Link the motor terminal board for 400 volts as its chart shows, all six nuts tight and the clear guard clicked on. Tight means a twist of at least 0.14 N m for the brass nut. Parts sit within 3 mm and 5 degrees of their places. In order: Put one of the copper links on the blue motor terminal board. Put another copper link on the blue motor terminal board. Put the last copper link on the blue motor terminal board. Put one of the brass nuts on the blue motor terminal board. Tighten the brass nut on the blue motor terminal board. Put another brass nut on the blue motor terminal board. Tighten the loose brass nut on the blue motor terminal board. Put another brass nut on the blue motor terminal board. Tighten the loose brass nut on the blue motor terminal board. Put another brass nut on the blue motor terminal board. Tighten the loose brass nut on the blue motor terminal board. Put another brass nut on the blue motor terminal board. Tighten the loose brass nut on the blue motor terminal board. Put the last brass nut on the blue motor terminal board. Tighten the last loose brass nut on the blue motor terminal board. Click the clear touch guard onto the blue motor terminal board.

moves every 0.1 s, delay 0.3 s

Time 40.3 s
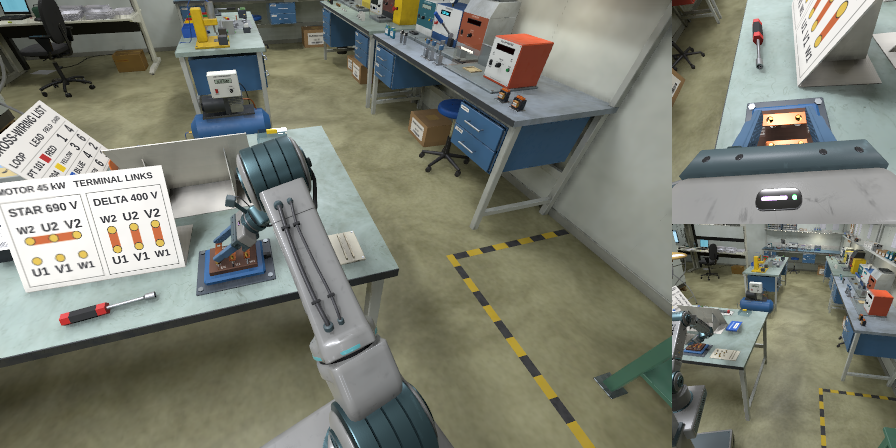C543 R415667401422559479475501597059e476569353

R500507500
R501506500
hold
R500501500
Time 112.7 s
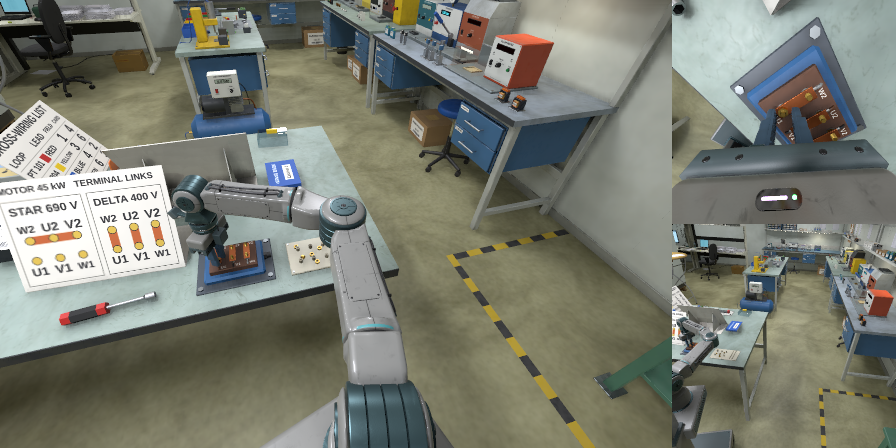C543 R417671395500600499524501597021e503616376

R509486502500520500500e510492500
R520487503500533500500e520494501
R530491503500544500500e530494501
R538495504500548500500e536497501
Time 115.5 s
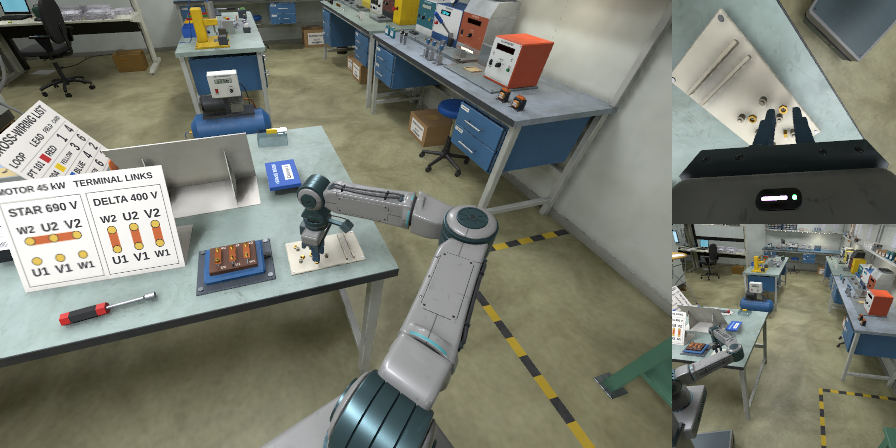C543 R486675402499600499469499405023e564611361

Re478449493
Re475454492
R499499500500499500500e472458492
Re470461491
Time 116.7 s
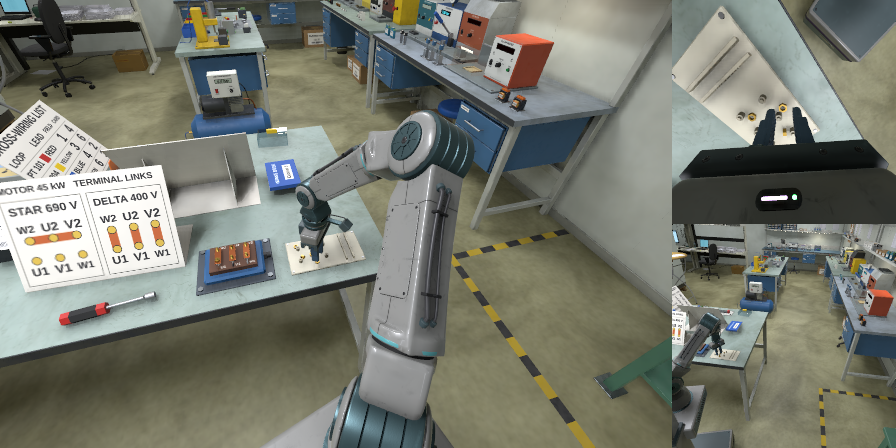C543 R486675402499600499469499405023e533560353

R499499499e471490492
Re472491493
R499500500500499501500e473493494
Re480496495
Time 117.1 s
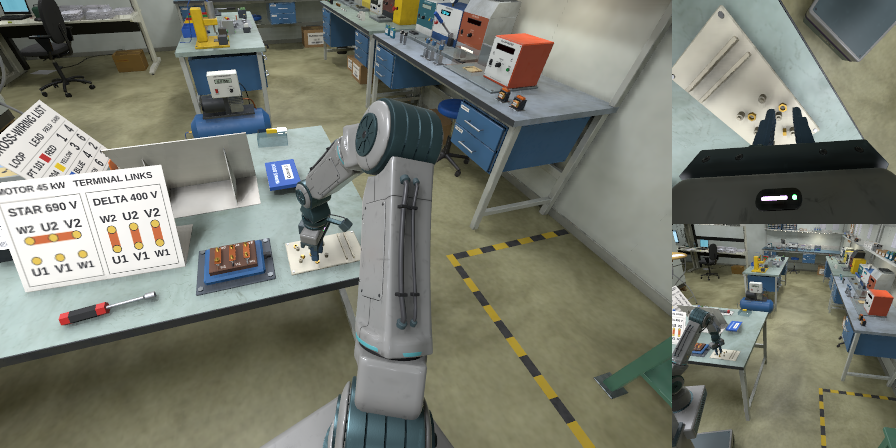C543 R486675402499600499468499405023e520554350

R500500500500500500500
hold
hold
hold
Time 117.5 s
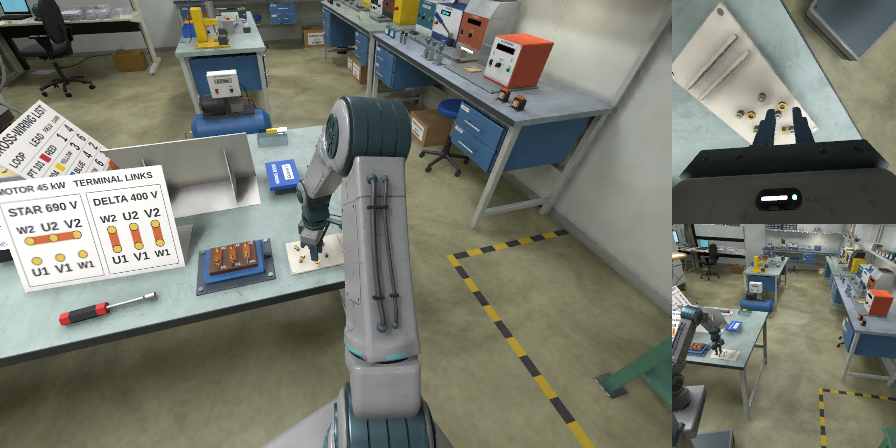C543 R486675403499600499469499405023e510551347

R501502500
R501504501
R501508502500500499500
R501511502
R500513501
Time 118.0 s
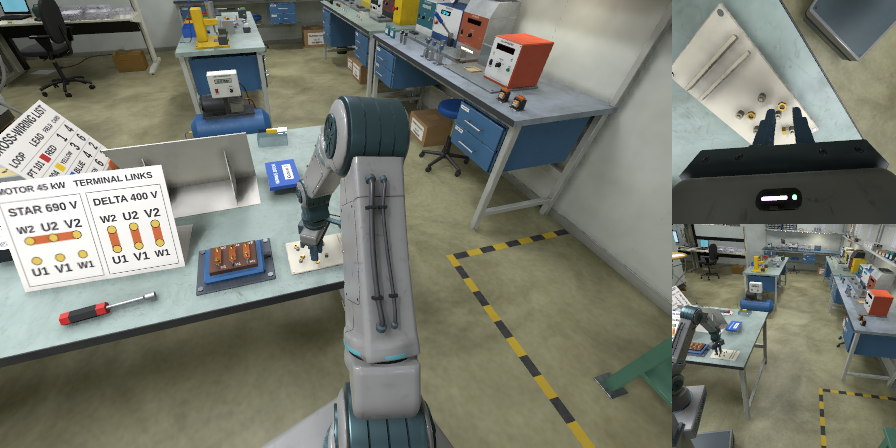C543 R486675403499600499469499405023e509551347

R500513500
R500511499
R500507500
R500503500
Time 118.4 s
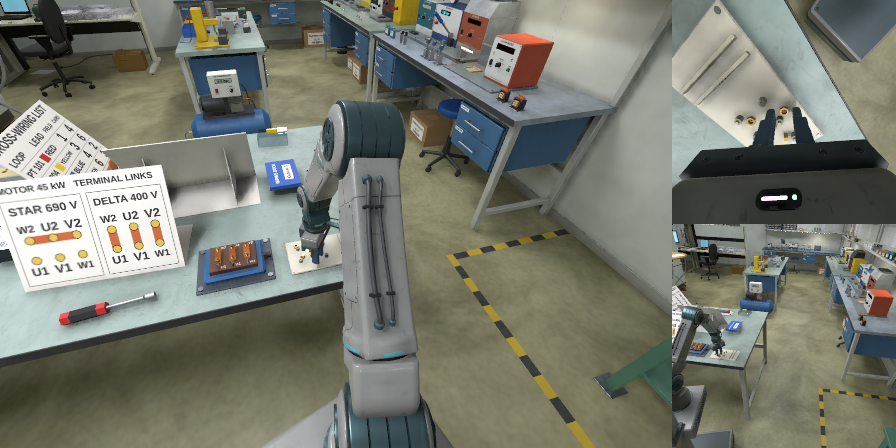C543 R487680403500600499469499405023e508554350

hold
hold
R500500500500500500477
hold
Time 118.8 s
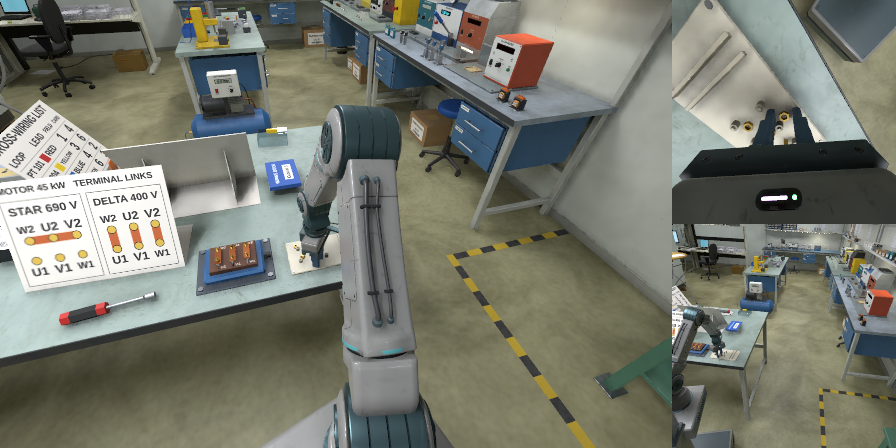C543 R487683403500600499469499405023e508556351

hold
hold
hold
hold
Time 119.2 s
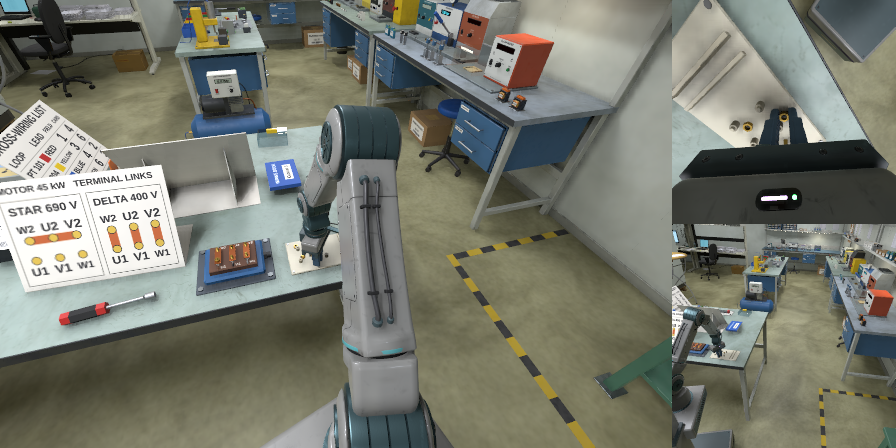C543 R487683403500600499469499405012e508556351

R500496500
R500492500
R500487500
R497483500500497500500
R489481500500489500500
R478481501500479500500
R465482501500467500500
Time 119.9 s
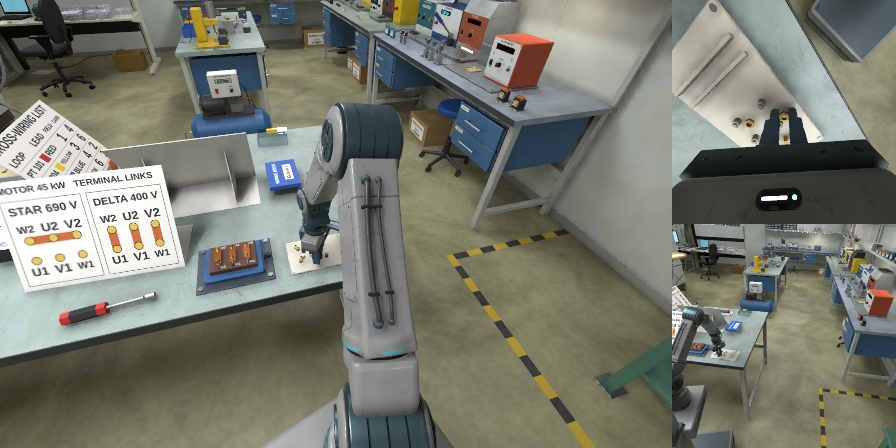C543 R487680403500600499469499405012e508554350

R455484501500457500500
R449485502500453500500
R447486502500451500500
R447487502500450500500
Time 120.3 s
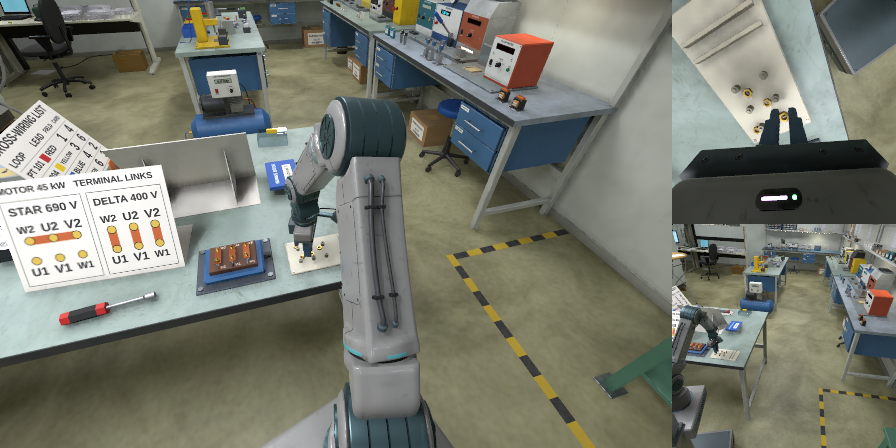C543 R478672404500600499499499400012e507552347

R446490501500450500500
R445495501500451500500
R445499501500451500500
R445501501500450501500
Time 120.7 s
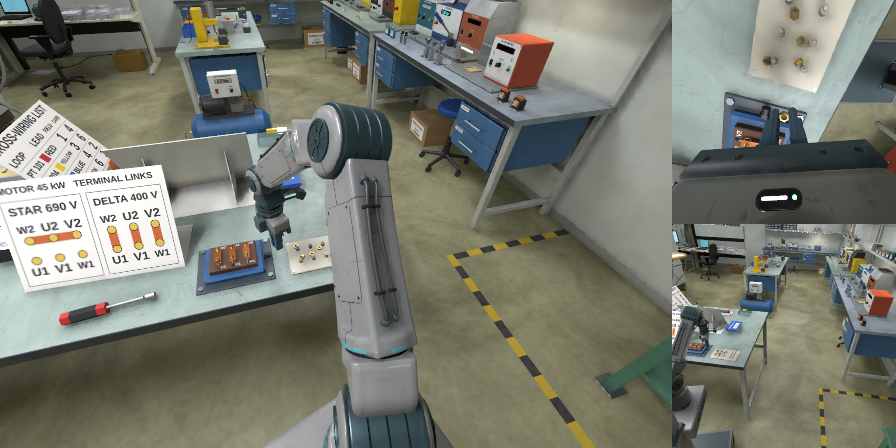C543 R455666405500600499566499425012e503556351

R446501501501450501500
R452503500501453501500
R460505500500457500500
R475506500500467500500
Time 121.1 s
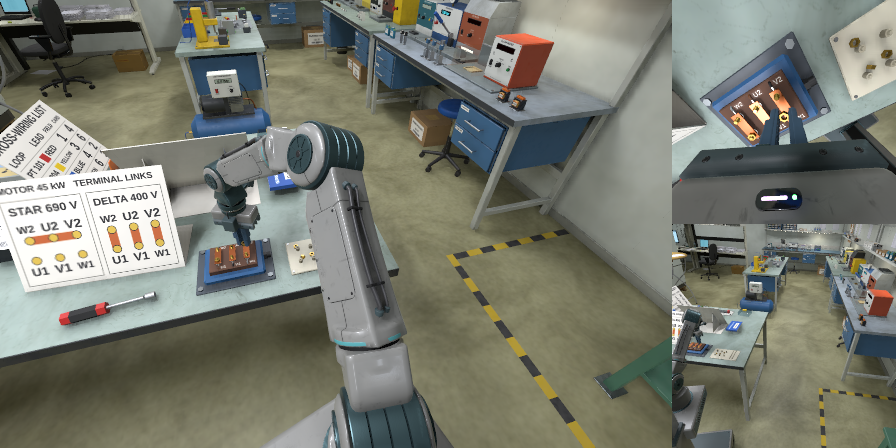C543 R429665405500600498600500498012e491569359

R488505500500478501500
R496502499500489501500
hold
hold
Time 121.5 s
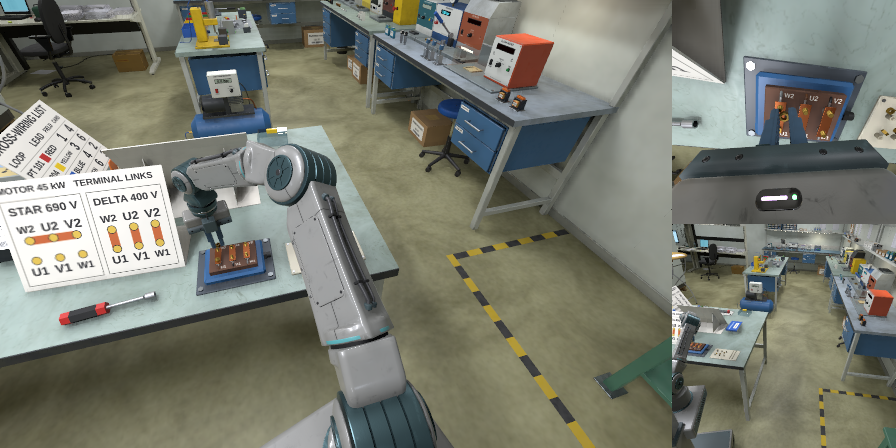C543 R414667406500600499585500552012e484578362

hold
R500501500
R500504501
R500506501
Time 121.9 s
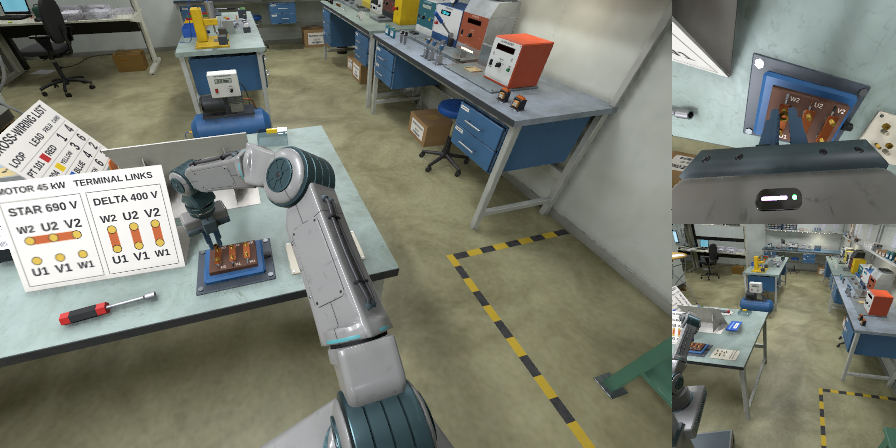C543 R414667406500600498582501557012e484578362

R500507500
R500505500501500500500
R500504500
R500501501
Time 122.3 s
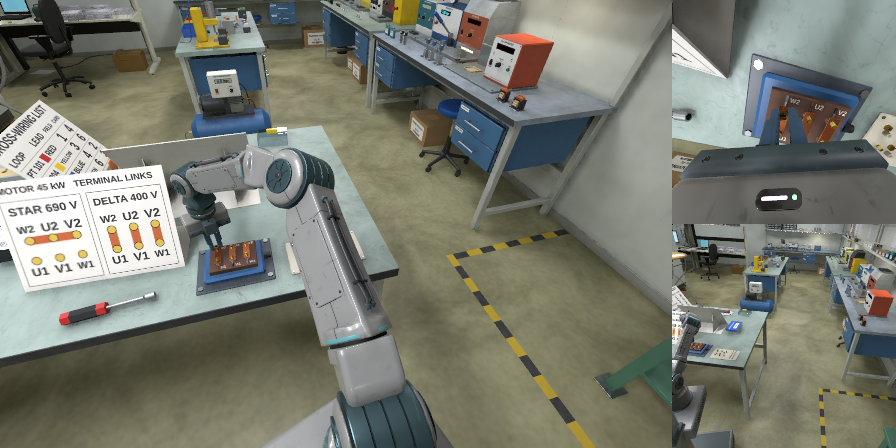C543 R413669406500600498582501557012e484579362

hold
hold
R501501501500524500500
R501500501500549500500
R502500500500559500500
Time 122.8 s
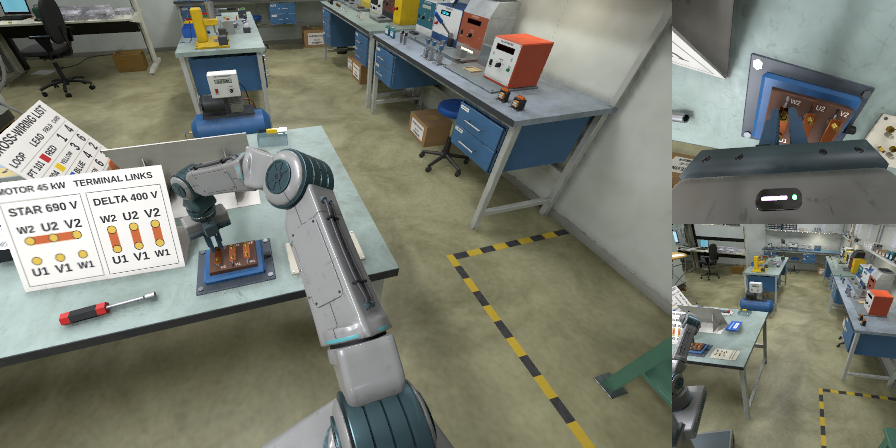C543 R413670406500600499582501557012e484580363

R502500500500559500500
R502500500500558500500
R502500500500558500500
R502501499500559500500e491493492
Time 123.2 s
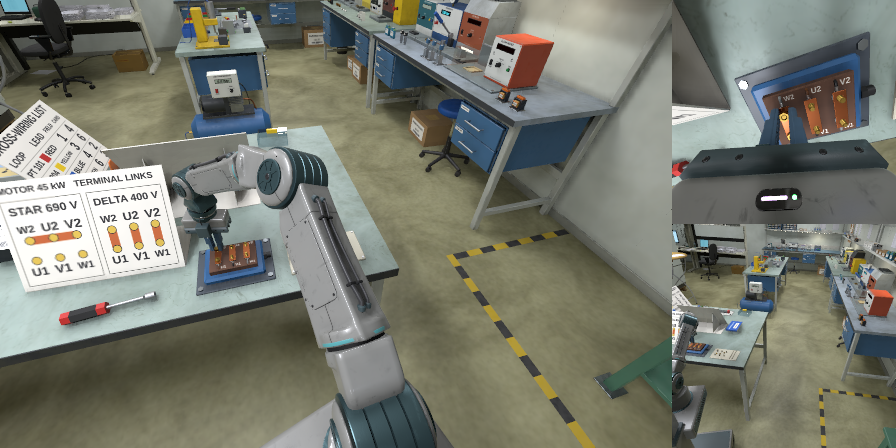C543 R414670406500600499600500493012e481577360

R502501499500559500500
R502501499499558500500
R502501499499558500500
R501501498499559499500
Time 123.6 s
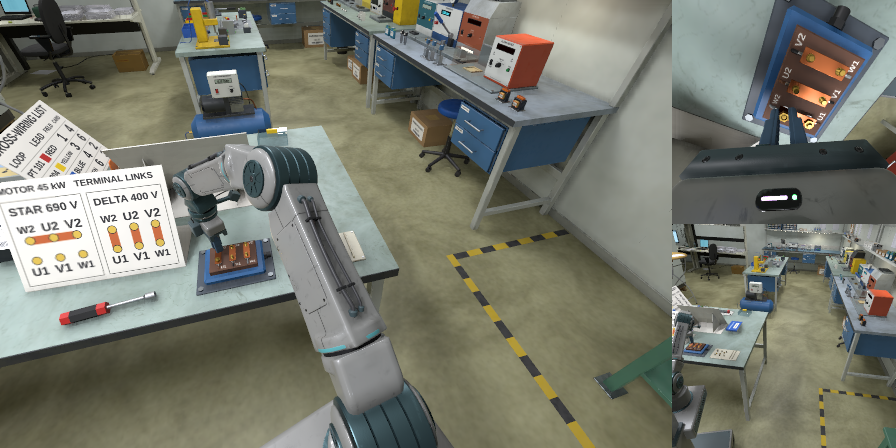C543 R415670406500600500559500419012e477573356

R501501498499559499500
R501501498500559500500
R501501498500558500500
R500501499499558500500
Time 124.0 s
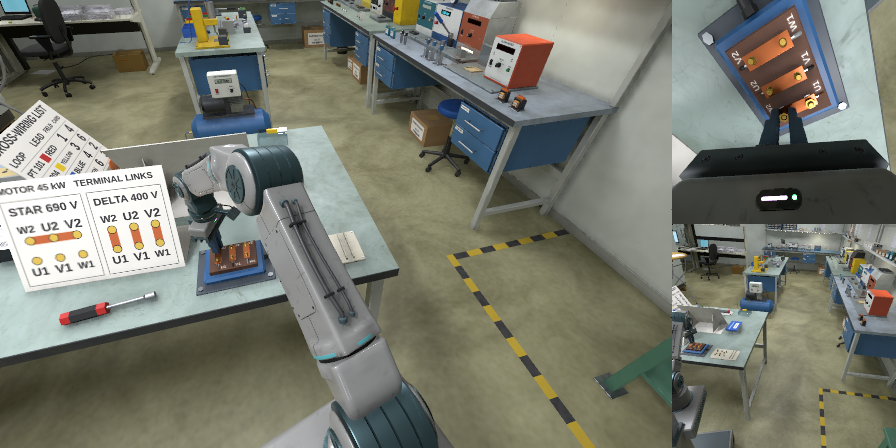C543 R415670405500600499465499406012e471570351

R500501499499559500500
R500501499499559500500
R500501500499559500500
R500501500499559500500
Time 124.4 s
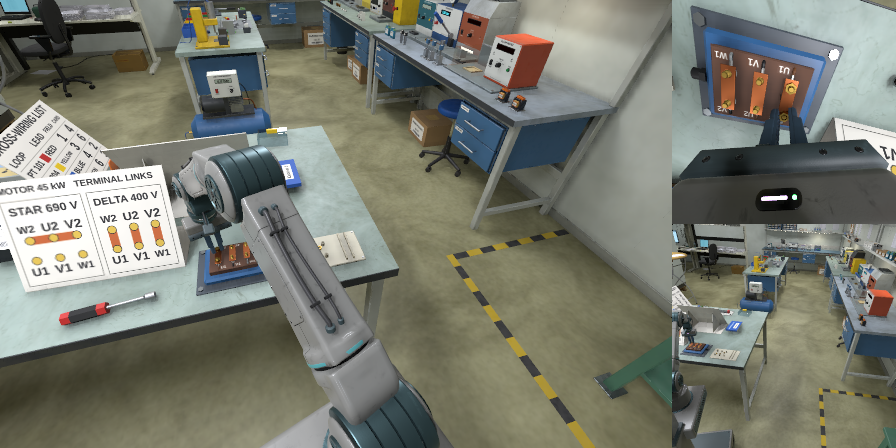C543 R415670405500600500410500456012e466569347

R500501500500558500500
R500501501500558500500
R500501501500559500500
R500501501500559500500
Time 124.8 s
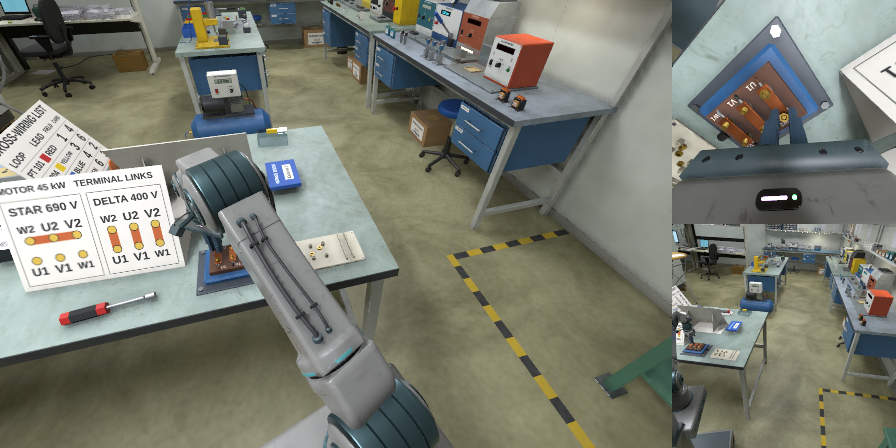C543 R414670405500600499409500541012e461570343

R500501502500556500500
R500501502500546500500
R501501502500533500500
R501501501500517500500
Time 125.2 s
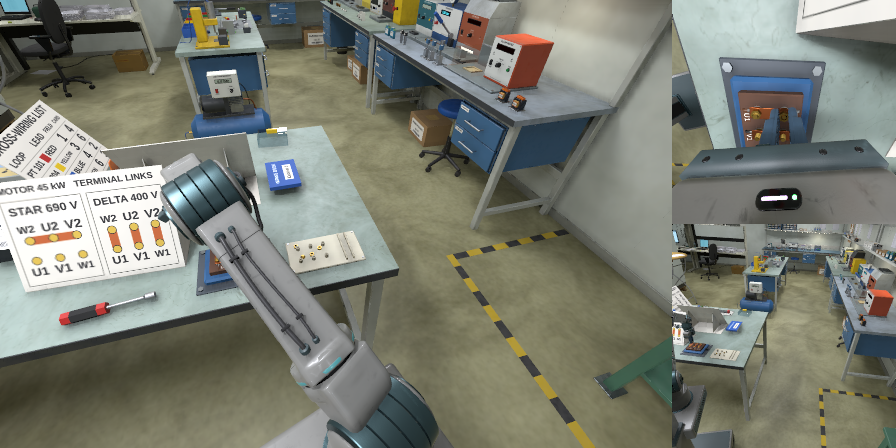C543 R414670406500600500482500598012e453572338

hold
R501501501500501500500
hold
hold
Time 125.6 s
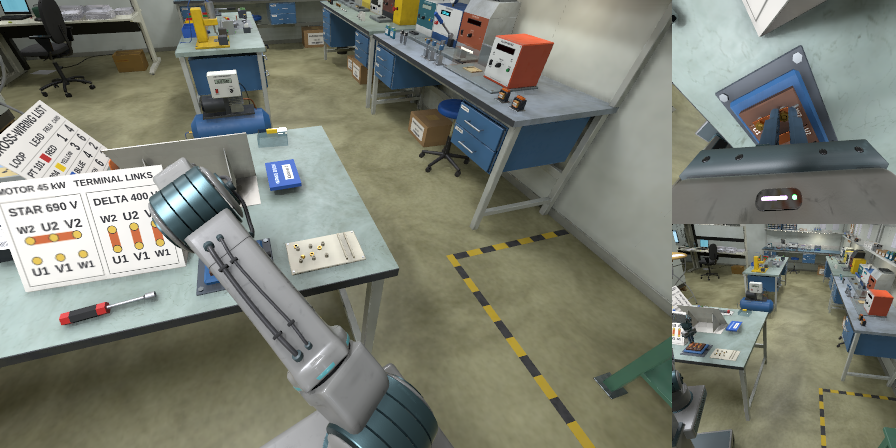C543 R414670406500600500513500599012e451572336

R500501501500499500515
R500501501500499500509
hold
hold
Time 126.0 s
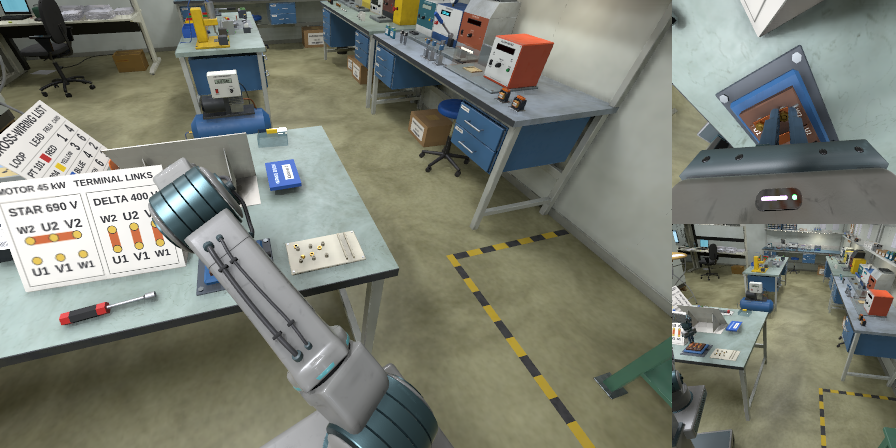C543 R414670406500600500514500599012e451573336

R500500499500495500500
R501500498500475500500
R501500498500453500500
R501499499500442500500
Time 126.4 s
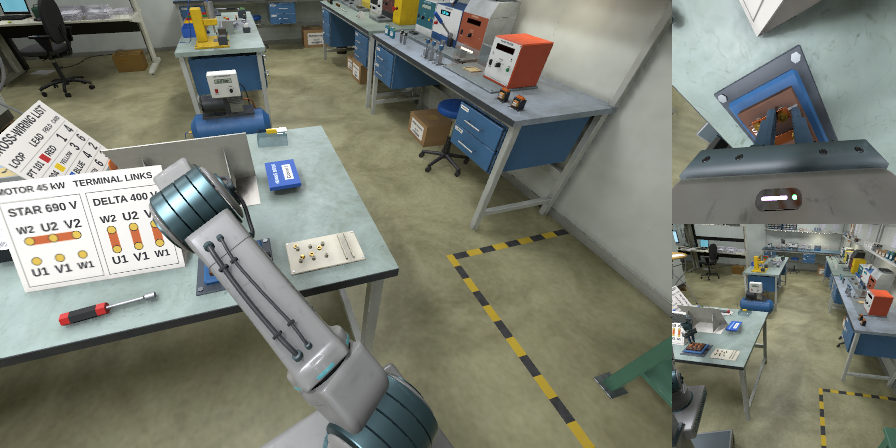C543 R414671406500600500513500599021e451573337

R501499499500440500500
R501499500500440500500
R501499500500440500500
R501499501500440500500
